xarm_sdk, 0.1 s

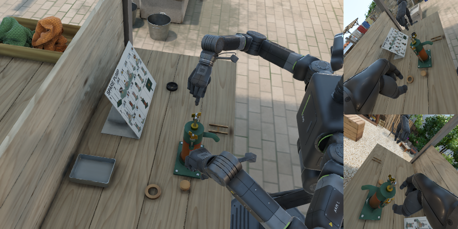R 488 -73 1084, 1 15 -99, 28 95 14, 30, tips 15 17 125, 15 80 126, 6 44 74, -10 40 66, -22 39 60. L 450 301 1105, 4 -7 -100, -53 85 -9, 9, tips 16 -29 125, 15 -63 125, 6 -44 74, -10 -40 66, -21 -39 59. Base. Camera 492 947 2000, 7 -70 -71, -99 -16 6
right.set_servo_cartesian([487.6, -72.7, 1084.2, 171.8, -1.8, 164.1])
right.set_gripper_position(269)
right.move_thumb(15.1, 16.6, 124.8)
right.move_index(15.5, 80.3, 125.9)
right.move_middle(6.0, 43.6, 74.1)
right.move_ring(-10.0, 39.7, 65.7)
right.move_little(-21.7, 38.6, 59.9)
left.set_servo_cartesian([449.7, 301.4, 1105.3, -175.0, -0.1, -148.0])
left.set_gripper_position(80)
left.move_thumb(15.5, -29.5, 124.8)
left.move_index(15.2, -63.4, 125.2)
left.move_middle(6.1, -43.7, 74.4)
left.move_ring(-9.8, -40.2, 66.1)
left.move_little(-21.0, -38.9, 59.3)
base.move(0.0, 0.0, 0.0)

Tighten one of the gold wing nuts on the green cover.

right.set_servo_cartesian([492.5, -57.3, 1063.1, 171.4, -2.1, 166.1])
right.set_gripper_position(160)
right.move_thumb(15.1, 24.6, 124.8)
right.move_index(15.5, 68.3, 125.9)
right.move_middle(6.0, 43.6, 74.2)
right.move_ring(-10.0, 39.7, 65.8)
right.move_little(-21.4, 38.6, 60.0)
left.set_servo_cartesian([449.4, 301.7, 1104.9, -175.1, -0.1, -148.0])
left.set_gripper_position(78)
left.move_thumb(16.2, -29.3, 124.7)
left.move_index(15.1, -63.5, 125.4)
left.move_middle(6.5, -43.6, 73.9)
left.move_ring(-9.9, -40.4, 65.4)
left.move_little(-21.5, -39.0, 58.7)
base.move(0.0, 0.1, 0.0)
